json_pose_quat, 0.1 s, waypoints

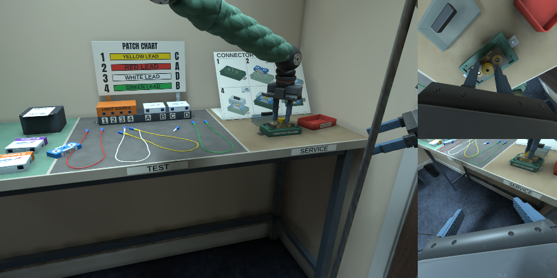R 498 -138 97, 49 71 -51, 84 -53 8, 110. L 827 -21 56, 0 0 -100, -66 -75 0, 35. Base. Camera -96 322 341, 93 -8 -36, -8 -100 1
{"right": {"position": [0.498, -0.138, 0.097], "rotation": [0.210, -0.752, -0.434, -0.450], "gripper": 0.110}, "left": {"position": [0.827, -0.021, 0.056], "rotation": [0.000, -0.936, 0.353, 0.000], "gripper": 0.035}, "base": [0.000, 0.000, 0.000]}

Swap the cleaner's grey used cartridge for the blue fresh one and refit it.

{"right": {"position": [0.498, -0.138, 0.096], "rotation": [0.209, -0.752, -0.435, -0.449]}, "left": {"position": [0.826, -0.021, 0.056], "rotation": [0.000, -0.937, 0.348, 0.000], "gripper": 0.000}, "base": [-0.001, 0.000, 0.000]}
